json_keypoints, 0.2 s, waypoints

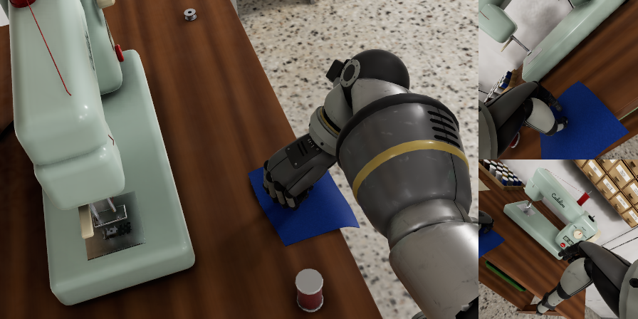R 448 -396 1103, 0 0 -100, 100 0 0, 81, tips 13 -10 103, 18 89 104, 3 90 105, -11 90 102, -24 88 86. L 520 -162 892, 1 -1 -100, -100 -2 -1, 4, tips 13 -28 103, 14 -53 104, 5 -37 59, -8 -34 52, -18 -33 47. Camera 640 264 1520, -9 -63 -77, -95 28 -12
{"right": {"points": [448.1, -395.9, 1222.9, 397.9, -395.7, 1102.9, 498.5, -395.9, 1103.0], "thumb": [12.5, -10.3, 103.3], "index": [17.8, 89.0, 104.3], "middle": [3.3, 89.6, 105.3], "ring": [-10.6, 89.9, 102.2], "little": [-23.7, 87.8, 85.8]}, "left": {"points": [519.0, -160.8, 1012.1, 507.7, -162.3, 892.0, 531.7, -161.7, 892.1], "thumb": [13.2, -28.2, 102.7], "index": [13.6, -53.0, 103.9], "middle": [5.2, -36.7, 58.7], "ring": [-8.4, -33.8, 52.2], "little": [-17.7, -32.8, 47.4]}}

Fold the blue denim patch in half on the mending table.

{"right": {"points": [447.8, -396.0, 1223.3, 397.6, -395.8, 1103.2, 498.2, -396.0, 1103.3]}, "left": {"points": [510.7, -160.9, 1011.1, 493.1, -161.9, 891.1, 527.4, -161.9, 891.0], "thumb": [13.2, -17.2, 104.7], "index": [12.6, -63.0, 105.9], "middle": [5.2, -36.7, 60.6], "ring": [-8.4, -33.8, 55.2], "little": [-17.7, -32.8, 49.4]}}
